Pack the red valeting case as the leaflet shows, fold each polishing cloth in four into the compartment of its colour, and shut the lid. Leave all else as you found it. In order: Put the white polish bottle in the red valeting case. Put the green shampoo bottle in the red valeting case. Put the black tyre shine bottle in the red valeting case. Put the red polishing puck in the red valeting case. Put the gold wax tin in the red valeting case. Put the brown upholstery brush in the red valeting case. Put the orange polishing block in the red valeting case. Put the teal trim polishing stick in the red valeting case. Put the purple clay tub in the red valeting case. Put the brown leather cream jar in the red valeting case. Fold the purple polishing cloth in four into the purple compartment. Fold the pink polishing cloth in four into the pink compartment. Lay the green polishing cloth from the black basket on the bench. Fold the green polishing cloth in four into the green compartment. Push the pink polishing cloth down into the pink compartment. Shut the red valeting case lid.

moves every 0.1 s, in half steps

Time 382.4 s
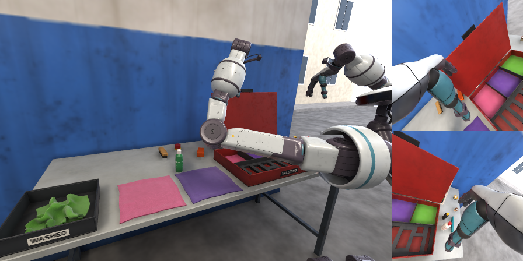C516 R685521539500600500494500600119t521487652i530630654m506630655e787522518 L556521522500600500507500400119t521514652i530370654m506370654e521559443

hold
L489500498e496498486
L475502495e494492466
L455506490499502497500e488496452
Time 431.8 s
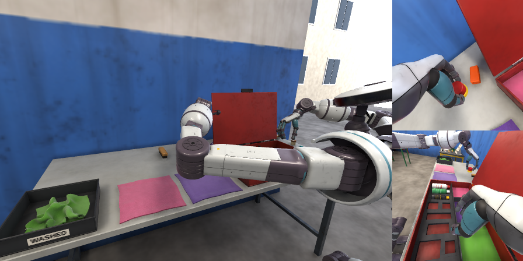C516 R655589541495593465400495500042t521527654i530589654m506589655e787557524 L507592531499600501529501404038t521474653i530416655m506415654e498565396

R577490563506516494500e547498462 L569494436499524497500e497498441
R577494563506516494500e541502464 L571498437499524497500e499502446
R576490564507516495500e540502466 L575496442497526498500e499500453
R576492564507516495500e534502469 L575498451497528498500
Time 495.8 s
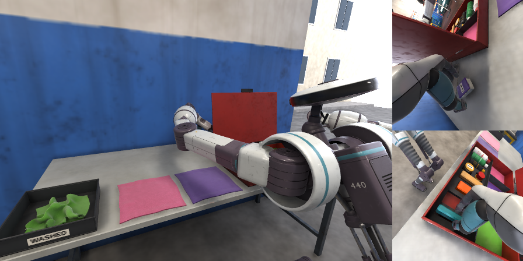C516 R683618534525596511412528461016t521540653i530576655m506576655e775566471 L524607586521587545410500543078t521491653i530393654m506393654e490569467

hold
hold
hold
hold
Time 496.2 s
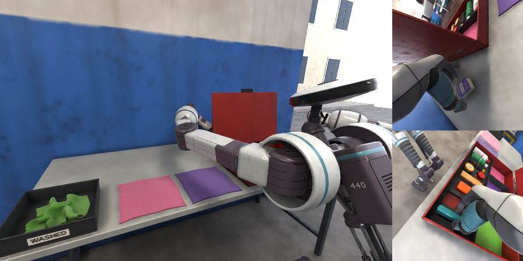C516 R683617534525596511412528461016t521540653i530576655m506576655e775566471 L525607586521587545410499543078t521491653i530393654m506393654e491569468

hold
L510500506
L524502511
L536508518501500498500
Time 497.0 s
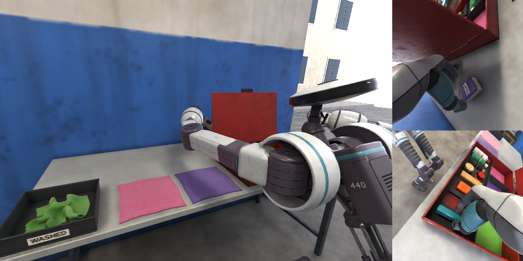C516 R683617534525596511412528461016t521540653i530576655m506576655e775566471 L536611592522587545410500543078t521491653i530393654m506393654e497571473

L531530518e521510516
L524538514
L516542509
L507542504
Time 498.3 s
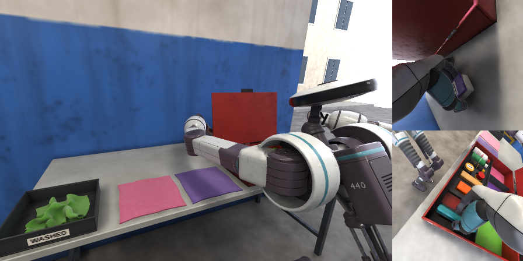C516 R683617534525596511412528461016t522539653i530575654m506575654e775567471 L541627595522586545410500543078t521491653i530393654m506393654e502580475

R500502500499500502500
hold
R502504501498500503500
R502504501498500503500
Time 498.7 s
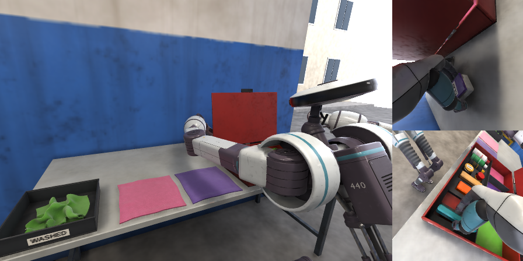C516 R683618534523597510412525461016t522539653i530575654m506575654e775567471 L541627595522586545410500543078t521491653i530393654m506393654e502580475

R502506501500500504500
R502504501500500504500
R503504499498500503500
R503506499498500503500
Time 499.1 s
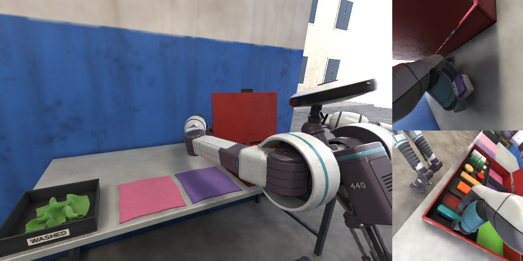C516 R683619534521597509411523460016t522539653i530575654m506575654e775567470 L541627595522586545410500543078t521491653i530393654m506393654e502580475

R500508500498500503500
R500510500
R500510500
R500512500
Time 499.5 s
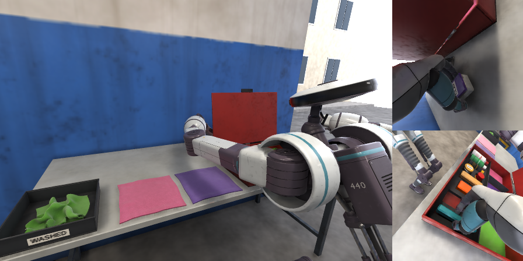C516 R683621534519598509411521460016t522539653i530575654m506575654e776567469 L541627595522586545410500543078t521491653i530393654m506393654e502580475

R500512500t500511497i500494498
R500510500
R500508500
R500506500
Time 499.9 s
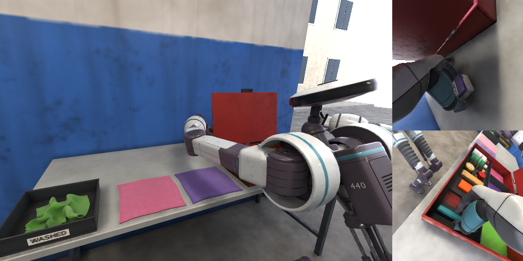C516 R683623534519598509411521460016t521539653i530575654m506575655e776567469 L541627594522586545410500543078t521491653i530393654m506393654e502580475

R500500500
hold
hold
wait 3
Rt500507499i500496499m500497499 Lt500498500i500503500m500502500
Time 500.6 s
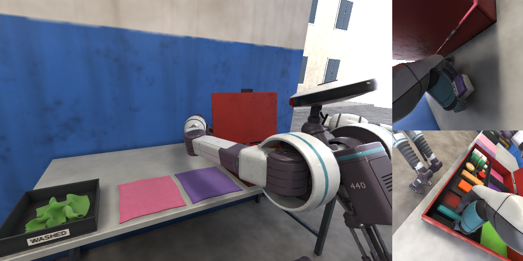C516 R683623534519598509411521460016t521539653i530575654m506575655e776567469 L541627595522586545410500543078t521491653i530393654m506393654e502580475

Rt500502500i500499500m500499500 Lt500495500i500505500m500505500
Rt500499500i500501500m500501500 Li500505500
Lt500495500i500505500m500505500
Ri500502500m500501500 Lt500496500i500505500m500505500
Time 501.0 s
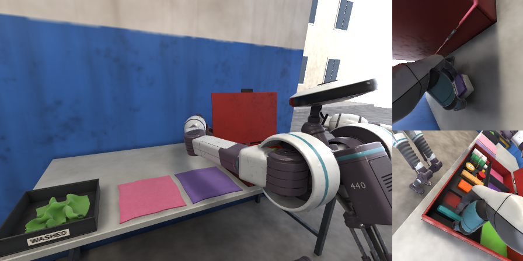C516 R683623534519598509411521460019t521537654i530576654m506576655e776567469 L541627595522586545410500543067t522486653i529399654m506398654e502580475

Rt500499500m500501500 Lt500496500i500505500m500505500
Rt500497500i500504500m500504500 Lt500496500i500505500m500505500
Rt500496499i500505500m500505499 Lt500496500i500505500m500505500
Rt500495499i500505500m500503499 Lt500502500i500505500m500505500
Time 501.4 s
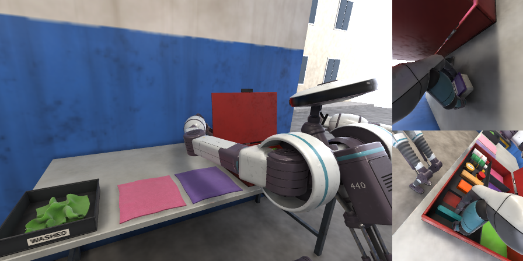C516 R683623534519598509411521460022t521537653i530579654m506580654e776567469 L541627595522586545410500543057t522482653i529405654m506405654e502580475

Rt500495500i500505501m500502500 Li500505500m500505500
Rt500494501m500500501 Lt500503500i500505500m500505500
Rt500494501 Li500505500m500505500
Rt500493501m500499500 Li500505500m500505500
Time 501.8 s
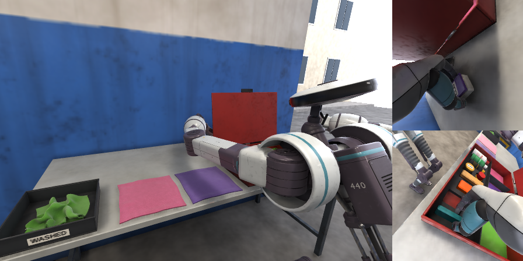C516 R683623534520598509411521460024t521536653i530580654m506581655e776567469 L541627594522586545410500543055t522486653i529410655m506410655e502580475

Li500505500m500501500
Rt500493501 Lt500494500i500501500
Lt500488499i500503499m500501499
Rt500492502 Lt501483499i500506499m500504499
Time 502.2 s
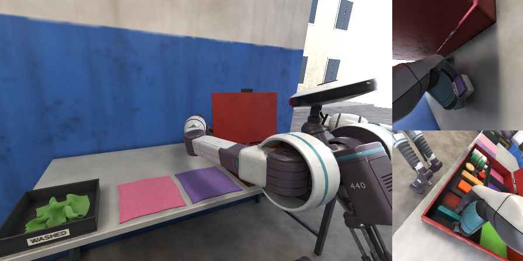C516 R683623534520598509411521460024t521535653i530580654m506580655e776567469 L541627594522586545410500543053t521484653i529411655m506410654e502580475

hold
Lt501485498i500510498m500506498
Rt500493501
hold
Lm500506499
hold
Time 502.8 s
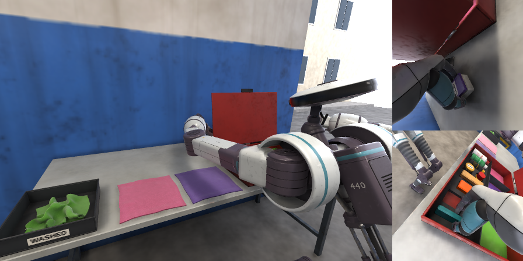C516 R683623534520598509411522460026t521534654i530580654m506580655e776567469 L541627594522586545410500543051t522483653i529412655m506410654e502580475

hold
Rt501493500
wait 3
Rt500492501
hold
hold
Rt500491501
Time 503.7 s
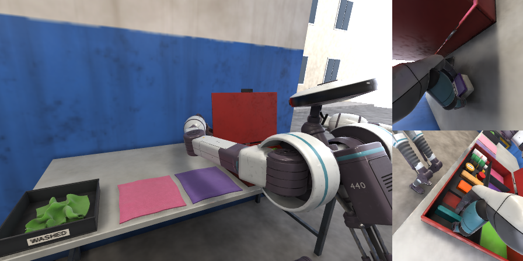C516 R683623534520598509411522460025t521534653i530580654m506580655e776567469 L541627594522586545410500543051t522483653i529412655m506411655e502580475

Ri500502501
hold
hold
hold
hold
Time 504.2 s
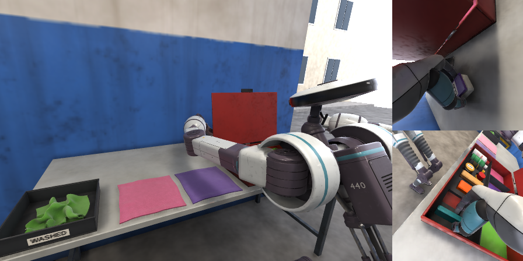C516 R683623534520598509411522460026t521534653i530580654m506580655e775567469 L541627594522586545410500543051t522483653i529412655m506411655e502580475

hold
Rt500491501
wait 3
Ri500503501
hold
hold
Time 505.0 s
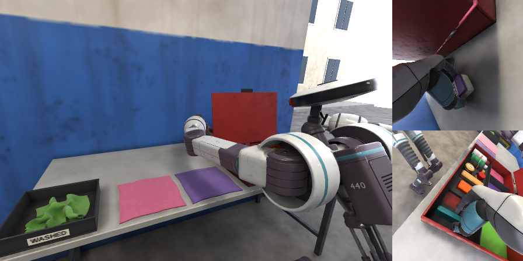C516 R683622534520598509411522460026t521534653i530580654m506580655e776567469 L541627594522586545410500543051t522483653i529412655m506411655e502580475

hold
Ri500503500
hold
hold
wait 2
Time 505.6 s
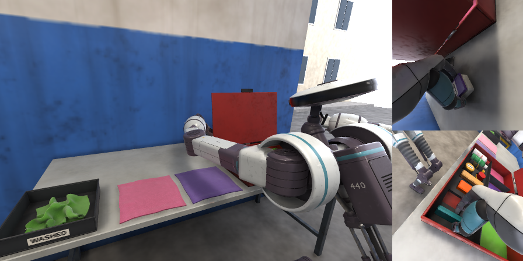C516 R683623534520598509411522460026t521534653i530581654m506580655e775567469 L541627594522586545410500543051t522483653i529412655m506411655e502580475

Lt500485499
Rt500491502
hold
hold
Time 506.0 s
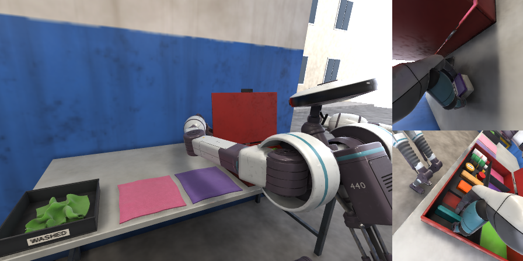C516 R683623534520598509411522460028t521532654i530581654m506580655e775567469 L541627594522586545410500543051t521483653i529412655m506411655e502580475

hold
Rt500493500
hold
Rt500494500i500501501
hold
